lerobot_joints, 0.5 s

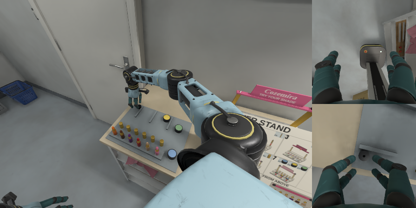R joints 74 46 -87 48 -93 76 64, 572 -426 39, 0 0 -100, -48 88 0, 36, tips 19 -26 131, 19 26 131, -19 27 131, -19 -27 131. L joints 49 47 -67 120 -117 96 -24, 383 150 62, 0 0 -100, 0 -100 0, 112, tips 19 66 131, 19 -66 131, -19 -66 131, -19 66 131. Torso joints 753. Base. Head -50 45. Camera 107 -64 606, 45 -55 -70, -77 -64 0
{"right_j1.pos": 73.9, "right_j2.pos": 45.6, "right_j3.pos": -86.8, "right_j4.pos": 48.4, "right_j5.pos": -92.8, "right_j6.pos": 76.3, "right_j7.pos": 64.1, "right_grip.pos": 32, "right_thumb_x.pos": 18.6, "right_thumb_y.pos": -26.0, "right_thumb_z.pos": 130.6, "right_index_x.pos": 18.6, "right_index_y.pos": 26.1, "right_index_z.pos": 130.8, "right_middle_x.pos": -18.6, "right_middle_y.pos": 26.7, "right_middle_z.pos": 130.9, "right_ring_x.pos": -18.6, "right_ring_y.pos": -26.9, "right_ring_z.pos": 130.9, "left_j1.pos": 49.2, "left_j2.pos": 46.7, "left_j3.pos": -66.8, "left_j4.pos": 119.9, "left_j5.pos": -117.4, "left_j6.pos": 95.9, "left_j7.pos": -24.0, "left_grip.pos": 100, "left_thumb_x.pos": 18.6, "left_thumb_y.pos": 66.1, "left_thumb_z.pos": 131.0, "left_index_x.pos": 18.6, "left_index_y.pos": -66.1, "left_index_z.pos": 131.0, "left_middle_x.pos": -18.6, "left_middle_y.pos": -66.1, "left_middle_z.pos": 131.0, "left_ring_x.pos": -18.6, "left_ring_y.pos": 66.2, "left_ring_z.pos": 131.0, "t1.pos": 753.3, "forward.pos": 0.0, "left.pos": 0.0, "turn_left.pos": 0.0, "pan.pos": -50.4, "tilt.pos": 44.6}

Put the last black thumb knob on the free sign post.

{"right_j1.pos": 72.5, "right_j2.pos": 44.4, "right_j3.pos": -86.9, "right_j4.pos": 46.4, "right_j5.pos": -92.8, "right_j6.pos": 74.7, "right_j7.pos": 63.3, "right_grip.pos": 32, "right_thumb_x.pos": 18.6, "right_thumb_y.pos": -26.5, "right_thumb_z.pos": 130.4, "right_index_x.pos": 18.6, "right_index_y.pos": 26.4, "right_index_z.pos": 130.8, "right_middle_x.pos": -18.6, "right_middle_y.pos": 26.1, "right_middle_z.pos": 130.9, "right_ring_x.pos": -18.6, "right_ring_y.pos": -27.0, "right_ring_z.pos": 130.9, "left_j1.pos": 49.2, "left_j2.pos": 46.7, "left_j3.pos": -66.8, "left_j4.pos": 119.9, "left_j5.pos": -117.4, "left_j6.pos": 95.9, "left_j7.pos": -23.9, "left_grip.pos": 100, "left_thumb_x.pos": 18.6, "left_thumb_y.pos": 66.1, "left_thumb_z.pos": 131.0, "left_index_x.pos": 18.6, "left_index_y.pos": -66.2, "left_index_z.pos": 131.0, "left_middle_x.pos": -18.6, "left_middle_y.pos": -66.1, "left_middle_z.pos": 131.0, "left_ring_x.pos": -18.6, "left_ring_y.pos": 66.2, "left_ring_z.pos": 131.0, "t1.pos": 753.3, "forward.pos": 0.1, "left.pos": 0.0, "turn_left.pos": 0.0, "pan.pos": -50.4, "tilt.pos": 44.6}
